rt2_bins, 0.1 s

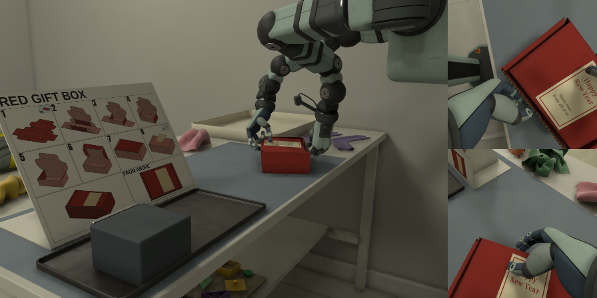R 518 9 850, -68 25 -69, 72 39 -57, 31, tips 13 18 104, 20 61 105, 5 62 106, -8 34 56. L 400 -65 840, 66 -49 -57, 41 -41 82, 2, tips 11 -29 104, 13 -50 105, 5 -37 62, -8 -34 56. Base. Camera -219 1002 1123, 66 -72 -23, -74 -67 1

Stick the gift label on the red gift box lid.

0 127 127 128 128 128 128 159 128 128 128 128 128 128 128 128 128 128 128 128 128 128 128 128 128 128 248 129 128 129 128 128 128 128 128 128 128 128 128 128 128 128
